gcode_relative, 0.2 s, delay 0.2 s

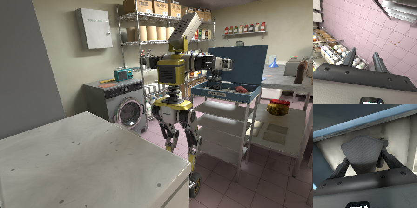R 589 -129 828, 7 -1 -100, -14 -99 0, 97. L 472 221 976, 58 0 -82, -82 0 -58, 50. Base. Camera -1026 -566 1266, 75 56 -34, 58 -81 -6

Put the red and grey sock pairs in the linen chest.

T1 G91 G1 X0.0 Y0.0 Z1.6 A0.0 B0.0 C0.0 S109.0
